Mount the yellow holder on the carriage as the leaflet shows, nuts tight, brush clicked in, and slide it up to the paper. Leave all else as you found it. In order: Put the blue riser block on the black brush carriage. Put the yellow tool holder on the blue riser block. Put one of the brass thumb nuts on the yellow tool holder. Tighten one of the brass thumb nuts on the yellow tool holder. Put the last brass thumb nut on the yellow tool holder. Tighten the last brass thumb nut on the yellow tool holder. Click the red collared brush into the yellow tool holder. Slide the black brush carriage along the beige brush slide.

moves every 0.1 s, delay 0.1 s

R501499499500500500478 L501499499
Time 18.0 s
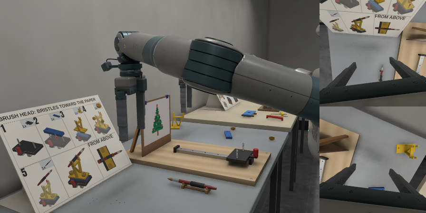C510 R533567607500600500530500595128e614512633 L479558466500600500530500595128e527504396

R511503499500507500500
R526508499500519500460
R546516499500535500463
R564522500500549500460
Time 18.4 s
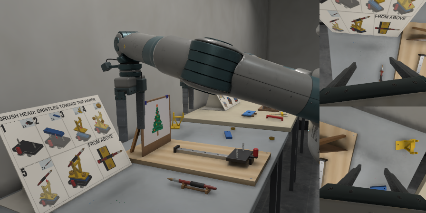C510 R537569607500600500540500592073e616512634 L479558465500600500530500595128e527504396

R577527499500558500500e562515525
R583530498500563500500e569517524
R585531497499565500500e570520520
R584530497499564500500e572524517
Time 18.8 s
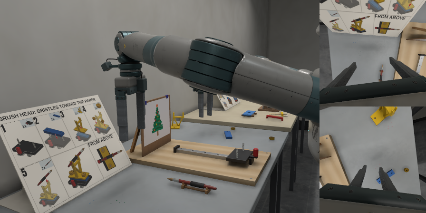C510 R560577607499600501585500552048e634516641 L479558465500600500530500595128e527504396

R574526497499556500500e564523512
R559521498499545499500e552519508
R540514498499531499500
R522507498
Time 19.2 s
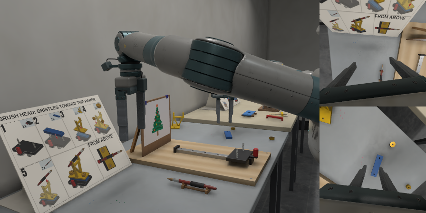C510 R582586606499600501600501496048e656523646 L479558465500600500530500595128e527504396

hold
hold
hold
hold
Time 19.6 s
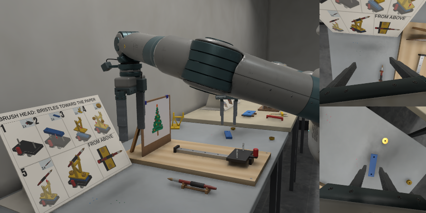C510 R586587606500600500599500486048e660525646 L479558465500600500530500595128e527504396

hold
hold
hold
R501499499
R501498499
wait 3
R501506498
R500513497
R500522496
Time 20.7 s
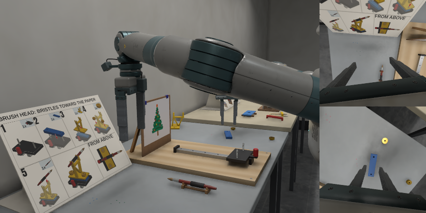C510 R586588606500600500599500486048e660525646 L479558465500600500530500595128e527504396

R500527496
R500528497
R500526499
R500521499
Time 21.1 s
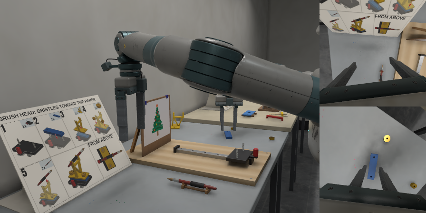C510 R585596605500600500599500486048e659527646 L479558465500600500530500595128e527504396

R501515499
R501508499
hold
hold
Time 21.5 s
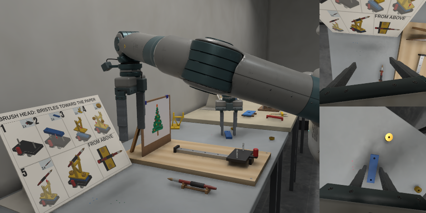C510 R585601605500600500599500486048e659529647 L479558466500600500530500595128e527504396

hold
R500499499500500500460
R500499499500500500460
R500499499500500500461
hold
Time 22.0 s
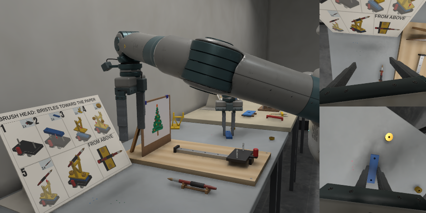C510 R585601605500600500599500486029e659529647 L479558465500600500530500595128e527504396

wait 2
R501486499
R500474497500501500500
R497466486500502500500
R493466471500504500500e475480497
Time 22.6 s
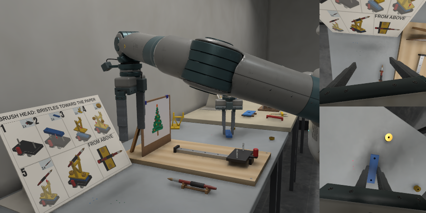C510 R585598605500600500599500486029e659529647 L479558466500600500530500595128e527504396

R487470451500506500500e455473493
R483474435500508500500e439468488
R480478424500510500500e426466482
R478481419500510500500e420466476
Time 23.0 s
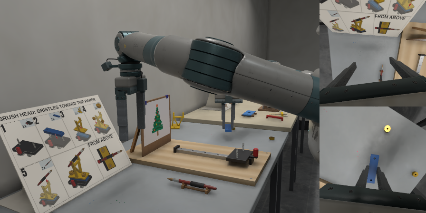C510 R582589593500600500598500480029e648522645 L479558466500600500530500595128e527504396

R478484416499510500500e417466468
R478486415499510500500e416467460
R478487415499510500500e418468454
R478487415499510500500e420470447
